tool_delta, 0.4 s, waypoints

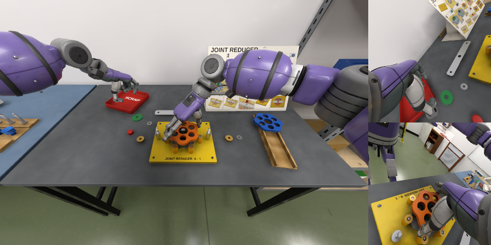R 13 343 304, 2 100 1, -86 2 -51, 96, tips 16 -3 125, 27 143 98, 3 128 119, -10 35 63. L -238 298 449, 0 100 0, -51 0 -86, 35, tips 15 -12 111, 15 -82 112, 6 -43 74, -10 -41 66. Base. Head 0 45. Camera 415, 0 71 71, 100 0 0

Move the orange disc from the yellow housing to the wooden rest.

R500499484t499503499i500501499m500497502r500500501 L500500500500500500499t500501501m500500500r500500499 B500500500 E501500
